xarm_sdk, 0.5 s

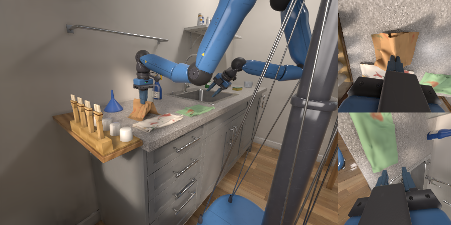R 360 -140 1018, 64 1 -77, 77 2 64, 40. L 548 253 993, 4 0 -100, 1 -100 0, 3. Base. Camera -114 772 1199, 64 -70 -31, -73 -68 1
right.set_servo_cartesian([360.0, -140.3, 1018.2, 140.2, 0.2, 91.0])
right.set_gripper_position(360)
left.set_servo_cartesian([548.4, 252.8, 993.0, -179.9, -2.3, 0.5])
left.set_gripper_position(31)
base.move(0.0, 0.0, 0.0)

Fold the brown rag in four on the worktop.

right.set_servo_cartesian([359.6, -140.4, 1018.2, 140.1, 0.2, 91.0])
left.set_servo_cartesian([549.3, 252.8, 1034.6, -179.9, -3.6, 0.5])
left.set_gripper_position(0)
base.move(0.0, -0.1, 0.0)
